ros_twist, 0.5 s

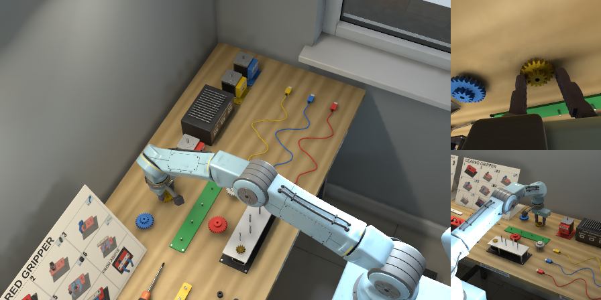R 771 -25 26, 1 0 -100, -14 -99 0, 39. Camera 119 715 1603, 29 -51 -81, -89 -45 -4

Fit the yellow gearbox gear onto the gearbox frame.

twist: {linear: {x: -0.002, y: -0.003, z: -0.003}, angular: {x: 0.00, y: 0.00, z: 0.00}}
gripper: {position: 0.000}
